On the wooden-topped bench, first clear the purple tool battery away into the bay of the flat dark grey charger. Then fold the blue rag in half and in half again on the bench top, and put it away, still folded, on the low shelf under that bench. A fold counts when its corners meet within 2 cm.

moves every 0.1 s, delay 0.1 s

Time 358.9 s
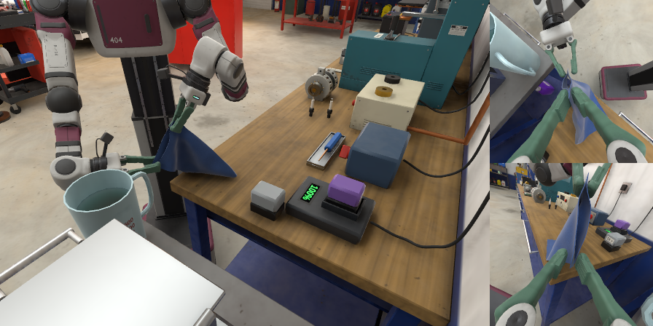C536 R440622414590518540541500409016e372588443 L453599422453585477463504593002e493591477

L494498505
L494498506
L494499506
L495499505
L496499503
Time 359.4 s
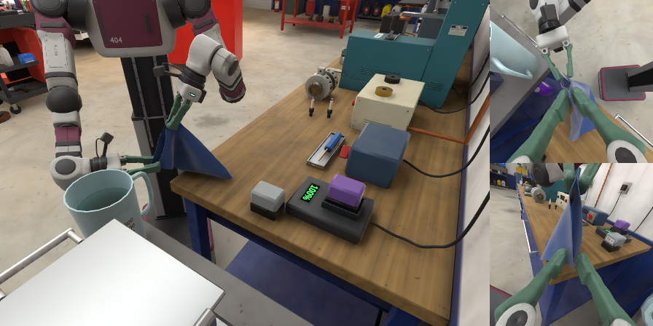C536 R440622414590518541541500409016e372588443 L450598425453585477463504593002e491593478

hold
L499500501
hold
hold
hold
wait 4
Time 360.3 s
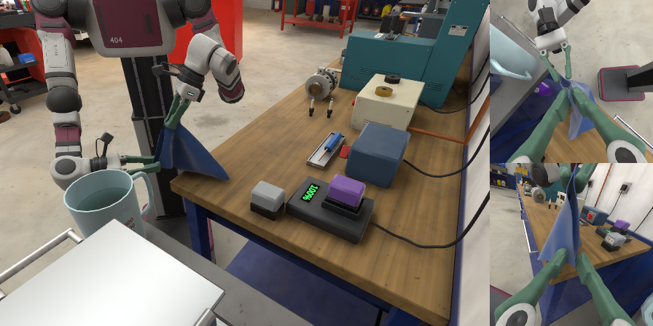C536 R440622414590518540541500409016e372588443 L449598426453585477463504593002e490593478

hold
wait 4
R502499502500500499506
R503497503501500499514
R504496504501499499500
R505496504500499498520
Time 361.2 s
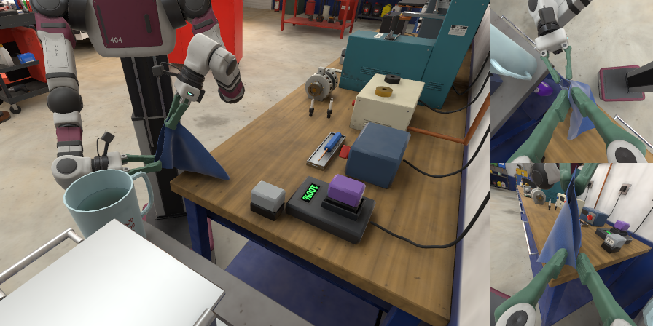C536 R441621415590517541541500409016e372589444 L449598426453585477463504593002e490593478

R505495504501500498500
R504493505501500498515
R503491506
R503491507501499499500
R503490507
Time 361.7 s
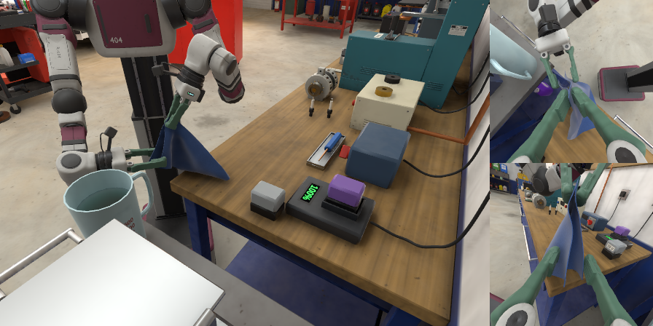C536 R444618418590514542542500409040e373591447 L449598426453585477463504593002e490593478

R503489506501499498500
R502489506
R502490506500499499500
R503491506500498499500
R503491505
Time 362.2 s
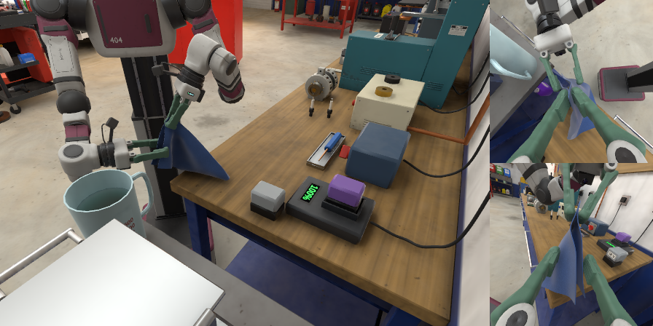C536 R445612421589512544544500410040e373594451 L449598426453585477463504593002e490593478

R502492504501499499500
R502493504501499499500
R502494504
R501496503500499500500
R501497502
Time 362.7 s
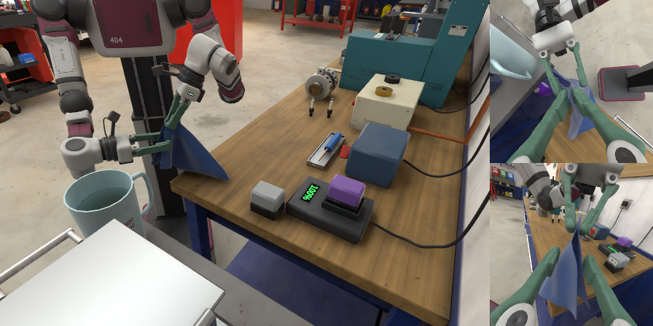C536 R447608424589511545546500411040e374595453 L449598426453585477463504593002e490593478

hold
R500500500
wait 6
R500500500500500500488
R500500499500500500476
hold
R500500499
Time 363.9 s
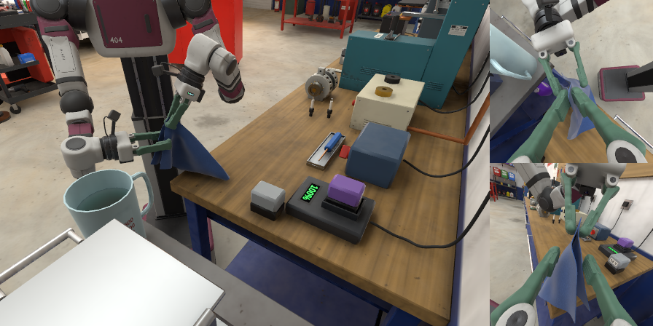C536 R447608424588511546546500411040e374595452 L449598426453585477463504593002e490593478

R500500499500500500472
hold
hold
hold
hold
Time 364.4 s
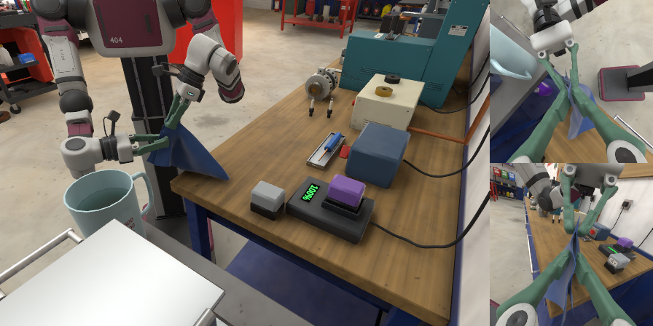C536 R447608423588511546546500411004e374595452 L449598426453585477463504593002e490593478

hold
hold
hold
hold
hold
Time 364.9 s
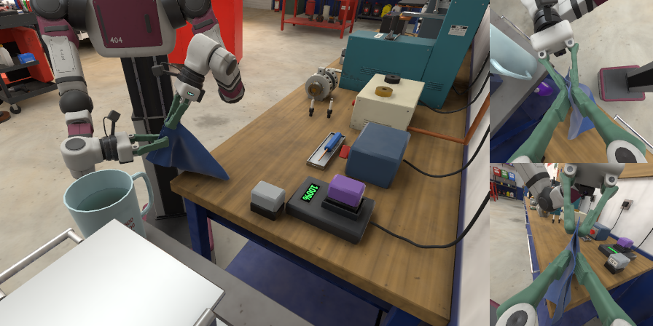C536 R447608423588511546546500411004e374595452 L449598426453585477463504593002e490593478

hold
hold
R500500500500500500507
hold
hold
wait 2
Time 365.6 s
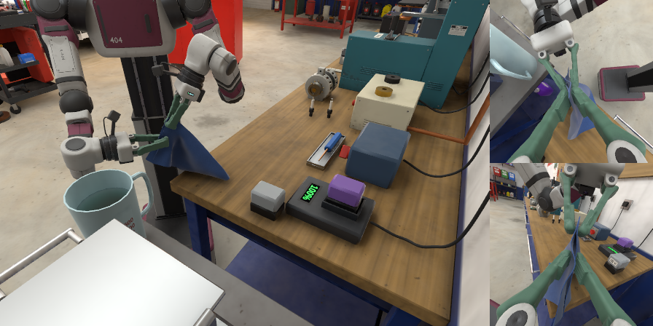C536 R447608423588511546546500411004e374595452 L449598426453585477463504593002e490593478

hold
hold
hold
R499501500
R498503500
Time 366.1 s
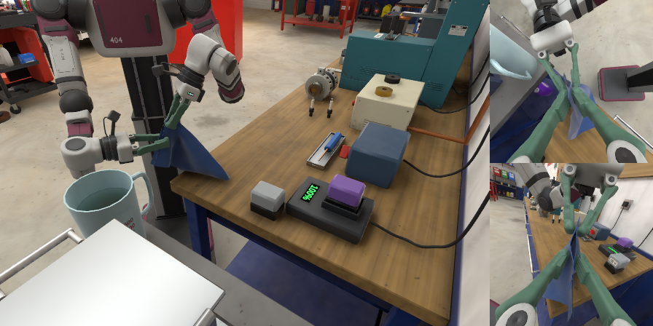C536 R447608423588511546546500411011e375595452 L449598426453585477463504593002e490593478

R496505499499500501500
R495507498499500502500
R494509497499500502500
R493510497499500502500
R493510497499501502500
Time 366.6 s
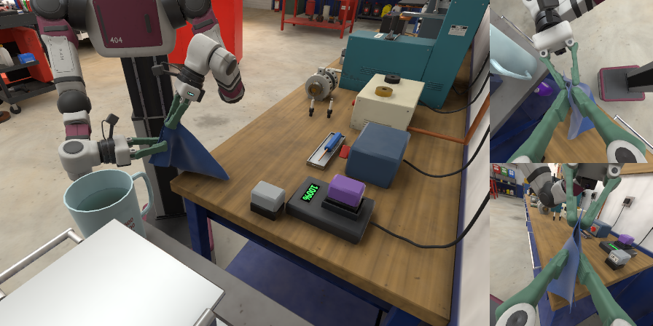C536 R444612422588514546546500411011e373594451 L449598426453585477463504593002e490593478

R493511497499501503500
R493511497499500503500
R494509498499500502500
R495507498
R496506498499500501500
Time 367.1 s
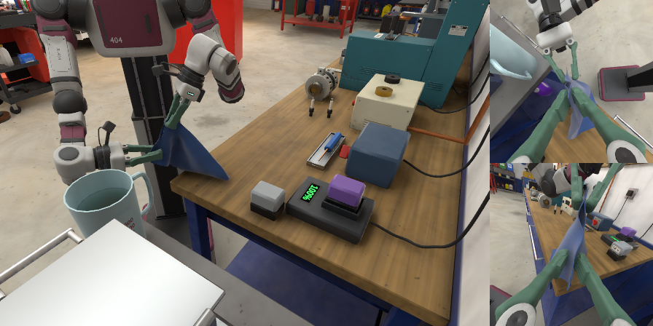C536 R441617421588518545545500411011e371594450 L449598426453585477463504593002e490593478

R497504499499500501500
hold
R500500500
hold
hold
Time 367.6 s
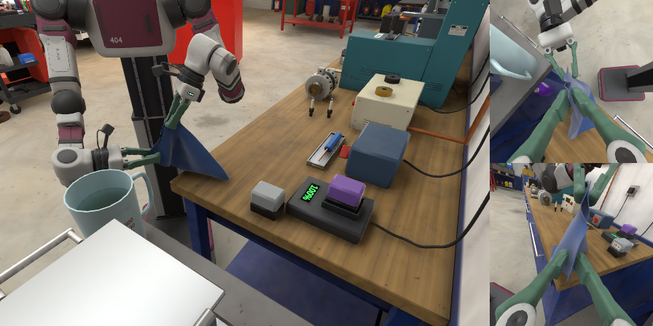C536 R440619420588519544545500411011e370594449 L449598426453585477463504593002e490593478

hold
hold
hold
hold
hold
hold
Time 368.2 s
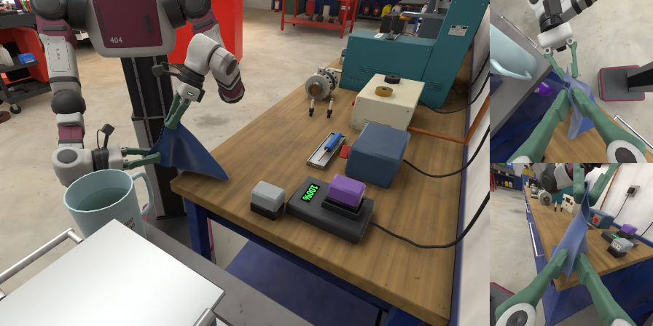C536 R440619420587519544545500411011e370594449 L449598426453585477463504593002e490593478

hold
hold
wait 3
L499499502500497501500
L497499503499493502500
L496500505499490502500
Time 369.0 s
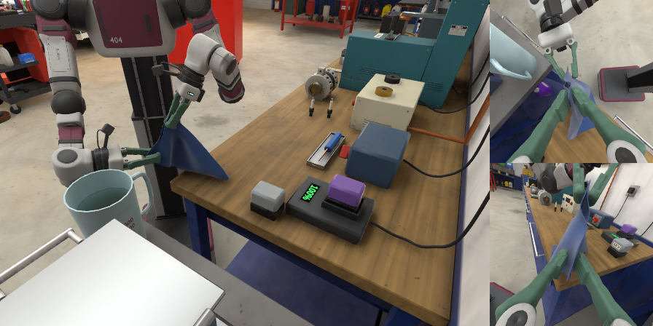C536 R440619420587519545545500411011e370594449 L449598426453585476461504592002e490594478

L496500506499489502500
L497500505499490502500
L498499503499492502500
L499500502
L499500501500499501500
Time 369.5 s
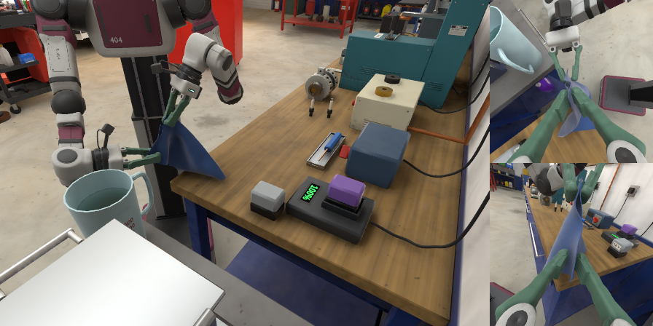C536 R440619420587519545545500411011e370594449 L447598428455582466445504583002e489597483

hold
hold
hold
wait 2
R500500500500500500507
hold
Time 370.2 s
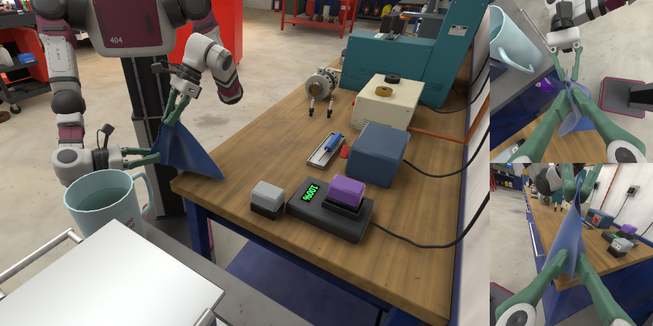C536 R440619420587519545545500411011e370594449 L447598429454582466444504583002e489597484

hold
hold
R500500500500500500507
R501500499
R501500497500500500510
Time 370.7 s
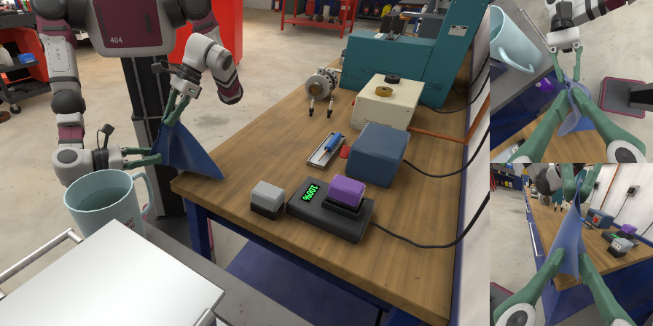C536 R440619420587519545545500411025e370594449 L447598429454582466444504583002e489597484

R502499496
R502500496500500501509
R502500497
R501500497 L500500500
R502500497
